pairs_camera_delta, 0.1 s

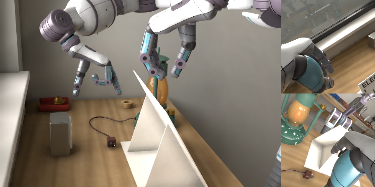R -144 -8 1317, 4 98 22, 100 -4 -1, 85, tips 21 -14 152, 22 129 153, 9 54 93. L 58 -52 839, -4 89 46, 100 2 4, 10, tips 21 -43 153, 33 -73 155, 9 -73 154. Base. Camera 598, 3 -95 -30

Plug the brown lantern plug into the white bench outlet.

R: position x=-4 y=+6 z=+14 rotation rx=-2.3 ry=-5.1 rz=-3.2 grip=-1 thumb thumb_x=+0 thumb_y=+0 thumb_z=+0 index index_x=+1 index_y=+0 index_z=+0 middle middle_x=+0 middle_y=+0 middle_z=+0 | L: position x=+0 y=-1 z=+0 rotation rx=+0.0 ry=+0.0 rz=+0.1 grip=+1 thumb thumb_x=+0 thumb_y=+0 thumb_z=+0 index index_x=+1 index_y=+0 index_z=+0 middle middle_x=+0 middle_y=+0 middle_z=+0 | base forward=+0 left=+0 turn_left=+0.0
